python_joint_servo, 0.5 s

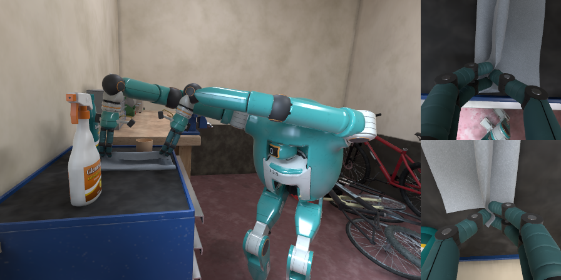R joints 120 84 -80 62 94 -93 -39, 612 -507 59, 9 -10 -99, 73 69 0, 0, tips 0 -8 146, 12 5 147, -12 5 147. L joints 144 -12 -73 32 -92 74 -59, 481 -355 62, 29 -29 -91, -72 -70 -1, 0, tips 0 7 144, 12 -6 145, -12 -5 143. Torso joints 317. Camera 1120 220 289, -84 -50 -20, -52 85 5
right.servo_j([2.103, 1.471, -1.403, 1.078, 1.645, -1.616, -0.676])
right.gripper.move(0.000)
right.move_thumb(0.000, -0.008, 0.146)
right.move_index(0.012, 0.005, 0.147)
right.move_middle(-0.012, 0.005, 0.147)
left.servo_j([2.515, -0.212, -1.277, 0.558, -1.598, 1.298, -1.037])
left.gripper.move(0.000)
left.move_thumb(0.000, 0.007, 0.144)
left.move_index(0.012, -0.006, 0.145)
left.move_middle(-0.012, -0.005, 0.143)
torso.move(0.317)

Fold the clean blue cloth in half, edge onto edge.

right.servo_j([2.085, 1.495, -1.401, 1.103, 1.649, -1.602, -0.678])
right.move_thumb(0.000, -0.002, 0.144)
right.move_index(0.012, 0.000, 0.145)
right.move_middle(-0.012, 0.000, 0.145)
left.servo_j([2.508, -0.221, -1.283, 0.557, -1.603, 1.286, -1.035])
left.move_thumb(0.000, 0.002, 0.142)
left.move_index(0.012, -0.002, 0.143)
left.move_middle(-0.012, 0.000, 0.141)
